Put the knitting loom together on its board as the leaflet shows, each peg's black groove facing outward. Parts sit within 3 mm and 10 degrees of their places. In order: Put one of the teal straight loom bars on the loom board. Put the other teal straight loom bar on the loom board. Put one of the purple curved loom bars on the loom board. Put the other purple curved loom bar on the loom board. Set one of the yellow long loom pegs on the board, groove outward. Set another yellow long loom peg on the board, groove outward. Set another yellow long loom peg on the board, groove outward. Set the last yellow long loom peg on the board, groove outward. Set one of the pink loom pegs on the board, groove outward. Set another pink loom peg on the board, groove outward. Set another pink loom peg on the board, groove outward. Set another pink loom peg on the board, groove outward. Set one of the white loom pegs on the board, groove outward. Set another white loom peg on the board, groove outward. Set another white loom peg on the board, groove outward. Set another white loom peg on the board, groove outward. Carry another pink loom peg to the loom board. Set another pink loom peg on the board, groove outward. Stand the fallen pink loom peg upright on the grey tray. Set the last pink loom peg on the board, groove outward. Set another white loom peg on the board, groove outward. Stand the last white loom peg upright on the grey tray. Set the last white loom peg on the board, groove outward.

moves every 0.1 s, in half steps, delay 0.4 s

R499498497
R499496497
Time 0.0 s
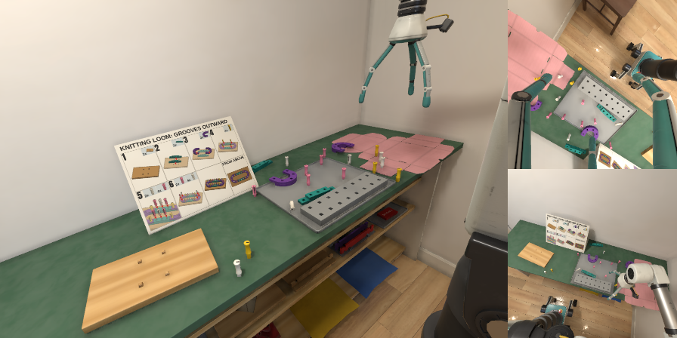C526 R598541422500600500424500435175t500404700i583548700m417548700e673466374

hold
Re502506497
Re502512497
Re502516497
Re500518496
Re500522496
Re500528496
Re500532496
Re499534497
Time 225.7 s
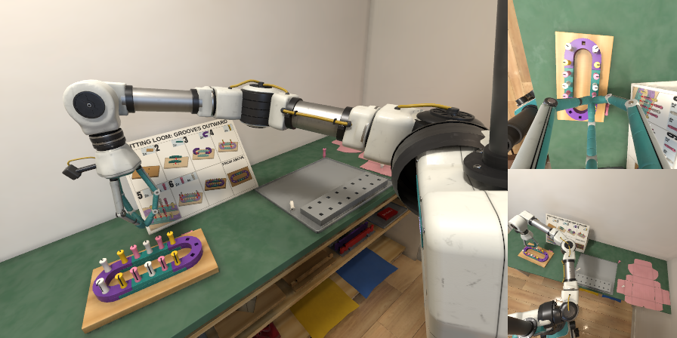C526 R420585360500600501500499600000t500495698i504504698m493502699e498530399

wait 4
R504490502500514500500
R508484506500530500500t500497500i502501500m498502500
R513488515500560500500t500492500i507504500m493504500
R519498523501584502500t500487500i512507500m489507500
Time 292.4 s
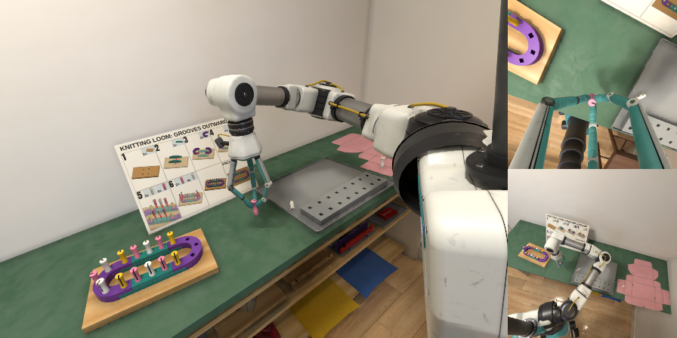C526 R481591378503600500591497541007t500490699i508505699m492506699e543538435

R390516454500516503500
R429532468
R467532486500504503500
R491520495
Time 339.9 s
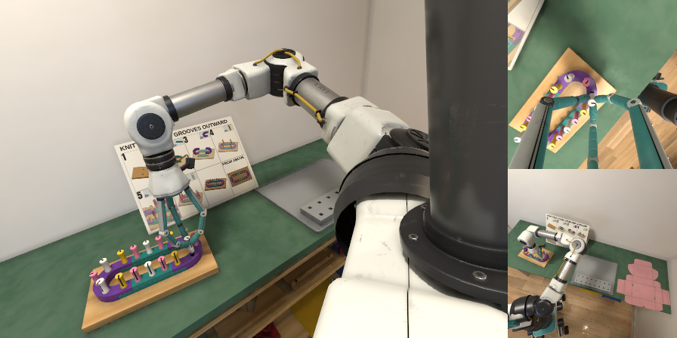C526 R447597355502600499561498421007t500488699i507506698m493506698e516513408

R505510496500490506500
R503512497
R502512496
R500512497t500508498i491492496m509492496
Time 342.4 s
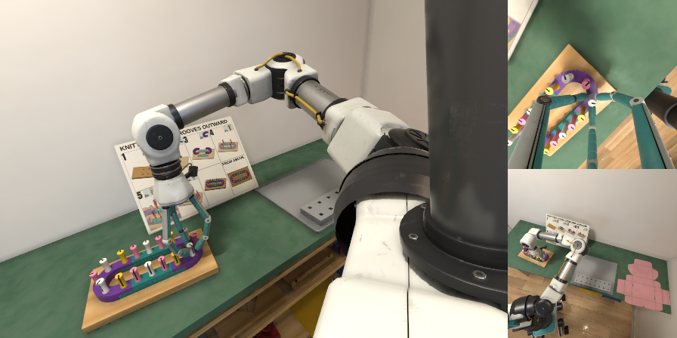C526 R447602355500600499565499424021t500483700i514508699m486508699e517515409

R482398510501410502500t500491500i508505500m492505500e503484495
R481418511502396499500t500486500i512507500m488507500e495494497
R478440511502388499500t500484500i514508500m485509500e486502496
R479450512502386499500t500483500i515508500m485509500e495488494
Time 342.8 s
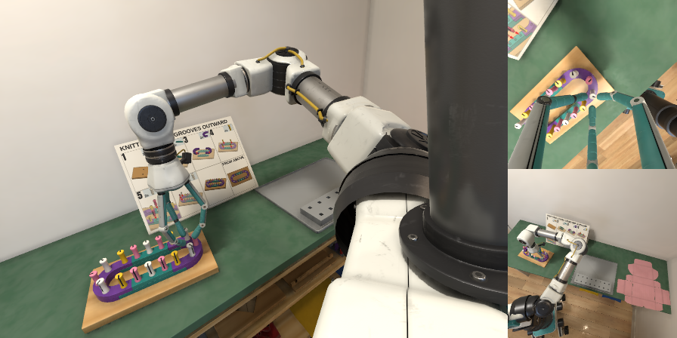C526 R446588356500600499578500437023t500482700i515509699m485509700e518511408

R481458511501390502500t500483500i516509500m485509500e494484490
R482462510501400502500t500483500i516509500m485509500e499490496
R487476506501420502500t500483500i515509500m485509500
R491490505500444500500t500488500i511507500m488507500
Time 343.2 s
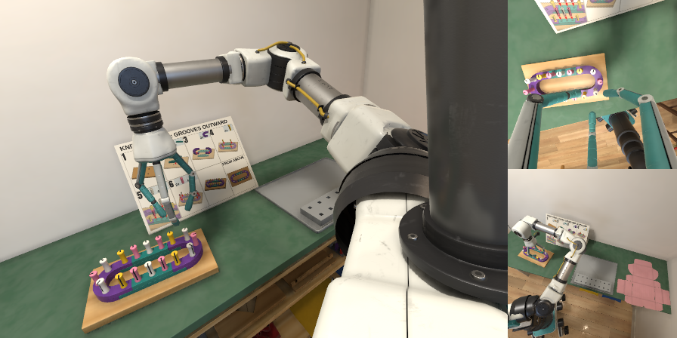C526 R442576358501600499600499496061t500462700i531518699m468518700e516509407

hold
R499500498i503501500
Ri501500500
hold
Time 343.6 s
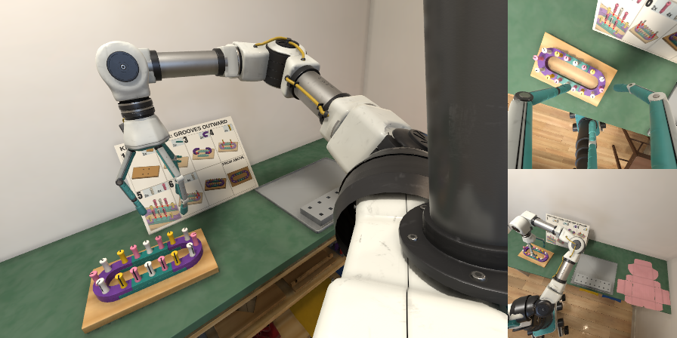C526 R440572360500600500589500546104t500441700i550529700m450529700e515508406

hold
hold
hold
hold
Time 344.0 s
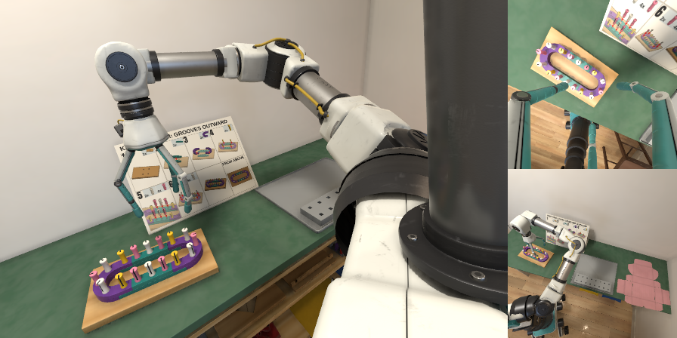C526 R439572361500600500587500550109t500439700i553530700m447531700e515508406

hold
hold
hold
hold
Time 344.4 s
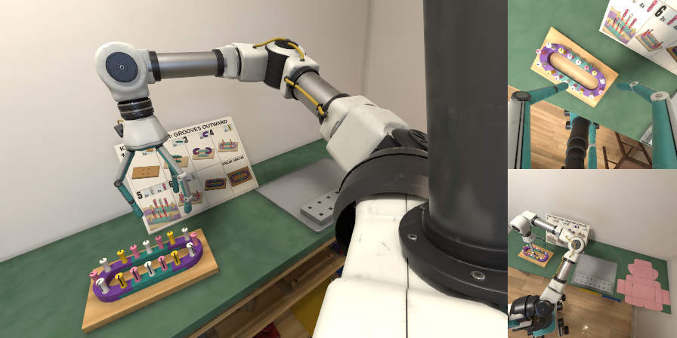C526 R439572361500600500587500550109t500439700i553530700m447531700e515508406

hold
hold
hold
hold
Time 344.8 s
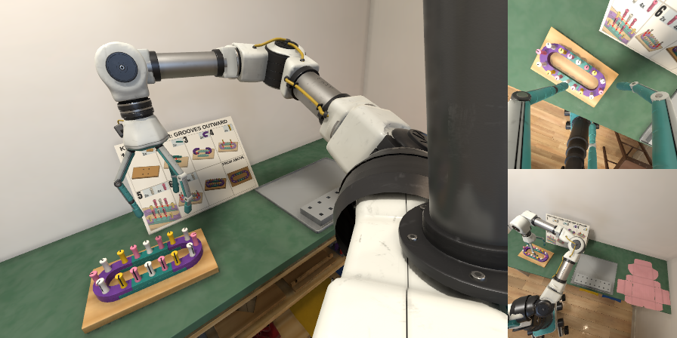C526 R439572361500600500587500550109t500439700i553530700m447531700e515508406

done
